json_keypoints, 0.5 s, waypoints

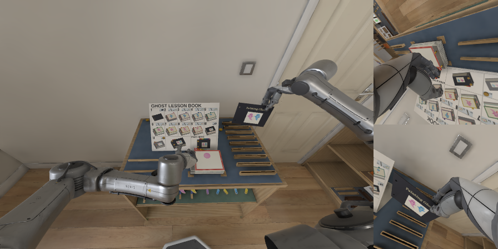R 581 -532 1100, -2 13 -99, 98 -18 -4, 0, tips 17 43 134, 24 59 135, 6 57 135, -12 56 131. L 515 -84 955, 96 -8 -26, 25 65 72, 36, tips 14 -25 134, 26 -77 135, 7 -77 135, -11 -44 71. Base. Head -12 41. Camera 137 -20 1464, 73 -15 -66, -20 -98 0
{"right": {"points": [583.0, -547.7, 1219.2, 570.7, -530.3, 1100.7, 590.4, -534.0, 1099.8], "thumb": [17.4, 43.4, 134.2], "index": [24.3, 58.8, 135.1], "middle": [5.9, 56.8, 135.0], "ring": [-11.8, 55.8, 130.8]}, "left": {"points": [399.7, -74.5, 985.6, 522.1, -65.8, 974.7, 508.3, -102.3, 934.6], "thumb": [14.4, -24.9, 133.9], "index": [25.8, -76.6, 135.3], "middle": [7.3, -77.4, 135.4], "ring": [-10.6, -43.6, 71.0]}, "base": [0.0, 0.0, 0.000], "head": [-0.205, 0.724]}

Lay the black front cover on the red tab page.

{"right": {"points": [585.7, -536.1, 1214.1, 572.1, -501.5, 1099.6, 591.7, -505.0, 1098.0], "thumb": [16.4, 66.5, 124.2], "index": [21.9, 45.3, 129.3], "middle": [5.6, 48.1, 130.3], "ring": [-11.7, 54.4, 130.0]}, "left": {"points": [400.2, -53.1, 965.8, 520.8, -66.1, 987.6, 513.6, -93.8, 939.9], "thumb": [13.8, -24.8, 133.8]}}
